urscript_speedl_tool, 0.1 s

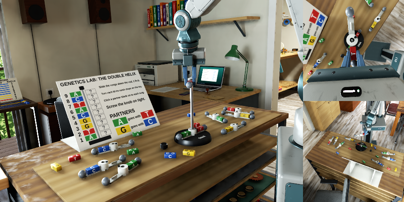R 134 151 951, 5 97 24, 97 0 -23, 17. Camera 401, -1 22 98, 100 6 0

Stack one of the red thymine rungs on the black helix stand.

speedl(in_tool([-0.019, 0.002, 0.070, 0.00, 0.00, 0.00]), a=5)
rq_move(254)
